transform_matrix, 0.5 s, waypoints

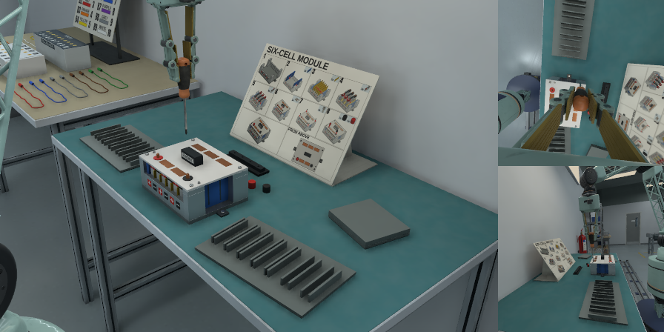R 431 -623 278, -4 0 -100, 3 -100 0, 31. Camera -680 3 668, 71 -53 -46, -60 -80 0
matrix: 0.999 0.033 -0.040 0.431 0.033 -0.999 -0.004 -0.623 -0.040 0.003 -0.999 0.278; gripper: 0.031

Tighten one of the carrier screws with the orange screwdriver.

matrix: 0.999 0.035 -0.007 0.397 0.035 -0.999 -0.002 -0.616 -0.007 0.002 -1.000 0.279; gripper: 0.014
